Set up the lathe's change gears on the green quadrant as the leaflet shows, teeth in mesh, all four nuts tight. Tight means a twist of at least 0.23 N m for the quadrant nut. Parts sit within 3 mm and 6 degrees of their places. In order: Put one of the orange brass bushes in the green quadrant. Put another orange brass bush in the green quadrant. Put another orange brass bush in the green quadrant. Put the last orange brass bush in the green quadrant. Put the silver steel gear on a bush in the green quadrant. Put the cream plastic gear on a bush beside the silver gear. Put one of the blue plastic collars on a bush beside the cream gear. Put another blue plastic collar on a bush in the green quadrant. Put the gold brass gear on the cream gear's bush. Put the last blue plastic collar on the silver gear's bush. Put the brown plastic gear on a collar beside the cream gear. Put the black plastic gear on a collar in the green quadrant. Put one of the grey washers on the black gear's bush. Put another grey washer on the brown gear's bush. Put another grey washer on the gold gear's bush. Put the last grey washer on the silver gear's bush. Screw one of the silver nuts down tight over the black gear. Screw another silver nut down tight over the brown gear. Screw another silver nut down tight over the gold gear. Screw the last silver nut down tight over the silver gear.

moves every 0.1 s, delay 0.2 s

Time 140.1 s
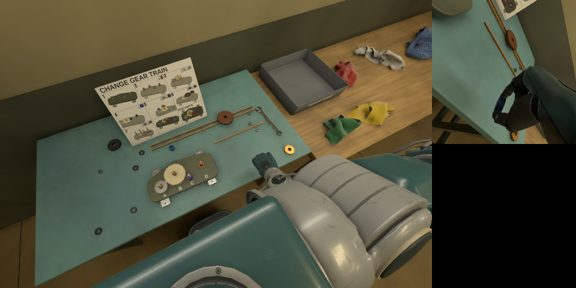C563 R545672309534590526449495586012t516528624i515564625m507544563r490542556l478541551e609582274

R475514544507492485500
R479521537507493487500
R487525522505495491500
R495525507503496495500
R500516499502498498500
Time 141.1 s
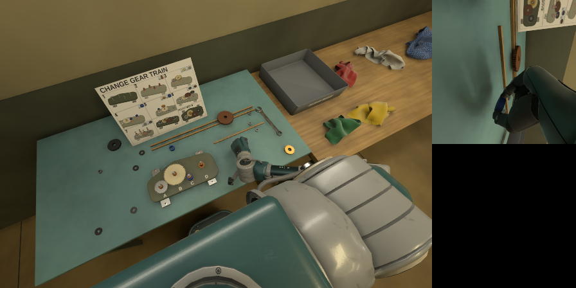C563 R532684335553571546435500576012t516527624i515564625m507544563r490542556l478541551e592609275

hold
R499499499
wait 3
R500500499
R500503499
R500505499
R499505499
R499505499
R500506499
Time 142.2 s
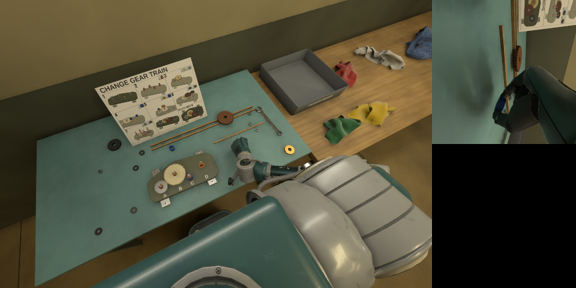C563 R532685335553571546435500576012t516527624i515564625m507544563r490542556l478541551e592609274

R500506499
R499504499
R499502499
hold
R499500499
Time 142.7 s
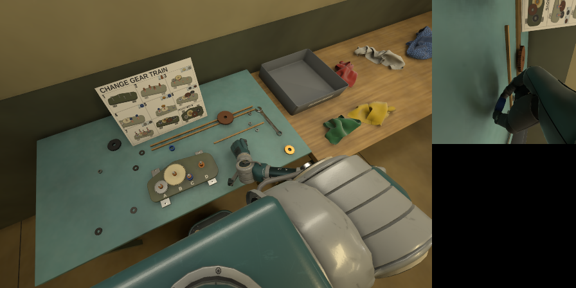C563 R532688335553571546435500576012t516527624i515564625m507544563r490542556l478541551e591610274

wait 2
R499500500
R499501500
hold
R499501499
R500501499
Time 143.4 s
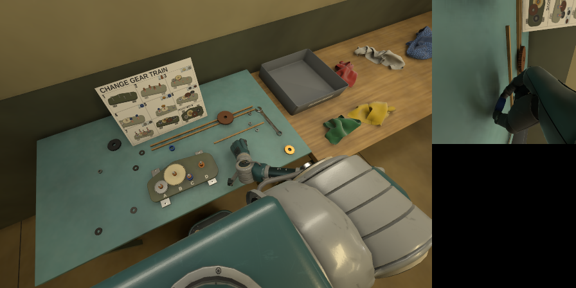C563 R532689335553571546435500576012t516527624i515564625m507544563r490542556l478541551e590611274

R500501499
R500499499
hold
hold
hold
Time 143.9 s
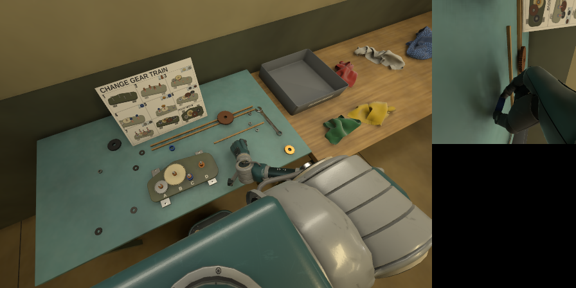C563 R532689335553571546435500576012t515527624i515564625m507544563r490542556l478541551e590611274

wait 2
Rt500507499i501493499
Rt500501500i500499500
Rt500499500i500501500
Rt500499500i500501500
Rt500498500i500502500
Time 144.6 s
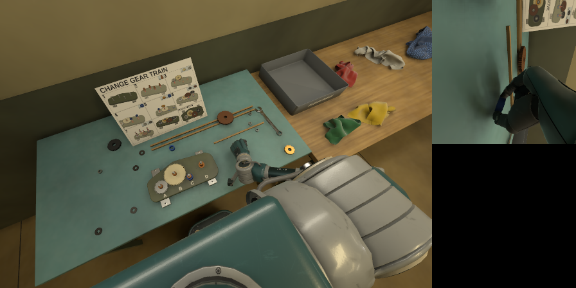C563 R532689335553571546435500576014t515526624i515565626m507544563r490542556l478541551e591611274

Rt500497500i500502500
Rt500492500i500508500m500499503r500498502l500499502
Rt500494500i500508500m500499507r500498506l500499503
Rm500499507
Rm499500506l501498503
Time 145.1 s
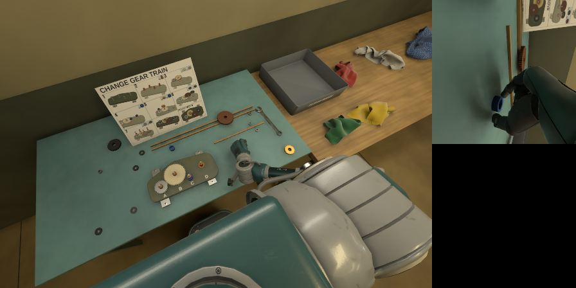C563 R532689335553571546435500576022t515520624i515572626m507544565r490541558l478541552e590611274

Rm499500504r500500502l501498503
Rm500500503r500500502l501499503
Rr500500502
R499499499r500500502l500500502
R499497499r500500502
R499493499
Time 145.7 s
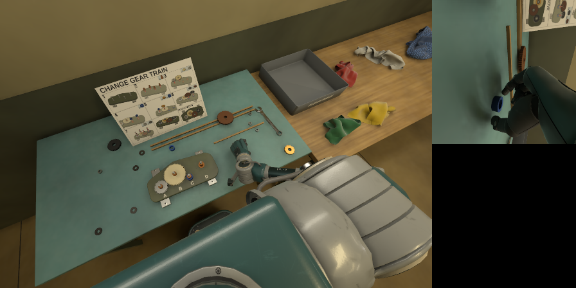C563 R532689335553571546435500576026t515518624i515575626m506543574r490540564l479539558e590611274

R501490499498501502500l500501501
R502488500493502507500
R502487501490503512500
R502486501489504515500l501500500
R502487501488505515500
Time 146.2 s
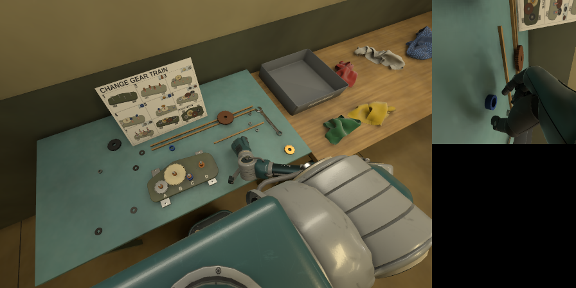C563 R533685335549577540436500577026t515518624i515575626m506543574r490540566l478539559e593608275

R502488501488505515500
R502491501488504516500
R502493501489504516500
R502495501490504515500
R502497501490504514500
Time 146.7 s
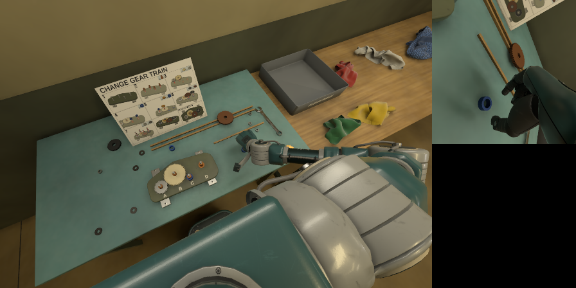C563 R533680335527594519442500582026t515518624i515575626m506543574r490540566l479539559e601595280

R502498500491504514500
R502499500492504514500
R501499500494503511500
hold
R499500499499500502500
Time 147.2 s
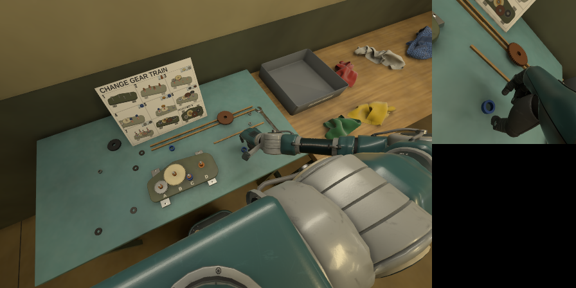C563 R533679335503600502449500586026t515518624i515575626m506543574r490540566l479539559e605585282

hold
hold
Ri500501500m500500501
Rt500494501i501508501m499501510
Rt500483502i504519501m498510531
Rt500475500i507525499m499538546
